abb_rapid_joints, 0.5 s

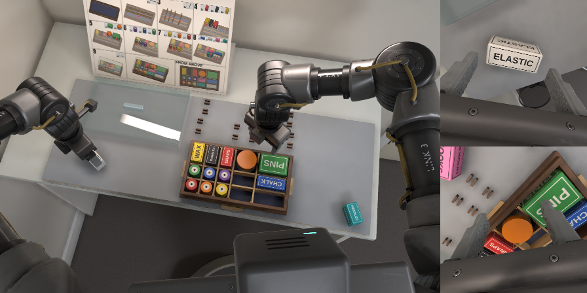R joints 88 9 -111 93 -69 -3 43, 493 -77 103, 0 0 -100, -75 -66 0, 68. L joints 91 47 -122 91 -59 0 -97, 513 403 81, -1 0 -100, -78 -63 0, 89. Torso joints 812. Base. Camera 103 57 1113, 35 -2 -93, -8 -100 -1
T_ROB_R: MoveAbsJ [88.2,8.8,-111.1,93.0,-68.9,-2.7,42.7], vmax, fine, tool0;
T_ROB_R: g_MoveTo 67.8;
T_ROB_L: MoveAbsJ [91.0,46.8,-121.7,91.0,-59.3,0.3,-96.7], vmax, fine, tool0;
T_ROB_L: g_MoveTo 88.6;
Set_torso [811.7];
Set_base [0.0,0.0,0.0];

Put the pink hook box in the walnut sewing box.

T_ROB_R: MoveAbsJ [86.9,5.0,-109.3,75.4,-70.4,1.7,50.0], vmax, fine, tool0;
T_ROB_R: g_MoveTo 55.1;
Set_base [-0.1,0.0,0.0];
